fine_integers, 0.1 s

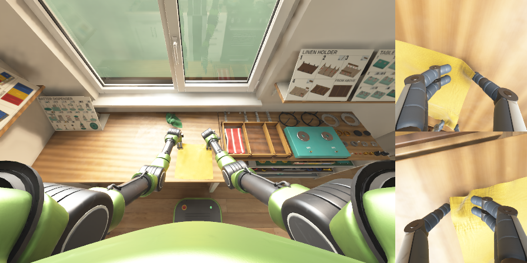R 570 -96 807, -16 -7 -98, -98 13 15, 37, tips 0 -28 146, 12 26 146, -12 26 147. L 576 135 810, -16 -10 -98, 98 7 -17, 37, tips 0 28 146, 12 -26 146, -12 -26 146. Base. Head 0 58. Camera 104 0 1780, 53 0 -85, 0 -100 0
57007,-9584,80680,19620,-22345,-844,3716,0,-2802,14562,1151,2612,14645,-1151,2634,14671,57608,13513,81006,-20833,-22654,2871,3708,0,2787,14560,1151,-2626,14629,-1151,-2635,14647,0,0,0,-13,10129

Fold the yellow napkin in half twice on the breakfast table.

57229,-9671,80654,19907,-22556,-197,3629,0,-2789,14571,1151,2649,14657,-1151,2617,14682,57948,13513,80978,-21044,-23010,2255,3632,0,2770,14574,1152,-2752,14621,-1151,-2653,14655,0,0,2,-11,10128
